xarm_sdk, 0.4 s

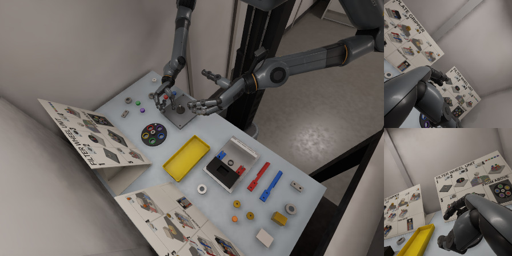R 513 -2 995, 26 87 -42, 96 -17 24, 21, tips 17 20 123, 26 72 125, 6 44 75, -13 40 67. L 471 180 1230, 44 -89 -9, -84 -45 29, 96, tips 17 13 122, 29 -106 124, 6 -107 125, -18 -107 121. Camera 718 485 1643, -29 -44 -85, -77 64 -6
right.set_servo_cartesian([513.0, -1.6, 994.9, 150.1, -60.8, 106.7])
right.set_gripper_position(190)
right.move_thumb(17.2, 20.2, 123.2)
right.move_index(25.8, 72.3, 124.9)
right.move_middle(5.6, 44.1, 74.9)
right.move_ring(-13.1, 39.8, 66.8)
left.set_servo_cartesian([470.8, 179.9, 1230.3, 107.7, -72.2, 9.5])
left.set_gripper_position(850)
left.move_thumb(16.8, 12.6, 122.0)
left.move_index(29.1, -105.9, 123.5)
left.move_middle(5.6, -106.9, 124.6)
left.move_ring(-18.0, -107.0, 121.0)

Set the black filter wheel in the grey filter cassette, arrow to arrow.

right.set_servo_cartesian([569.0, -6.9, 963.0, 170.8, -50.1, 98.5])
right.move_thumb(17.2, 20.4, 123.2)
right.move_index(26.5, 72.4, 124.9)
right.move_middle(5.6, 44.0, 74.3)
right.move_ring(-13.2, 39.7, 66.8)
left.set_servo_cartesian([470.6, 180.2, 1230.5, 107.6, -72.2, 9.6])
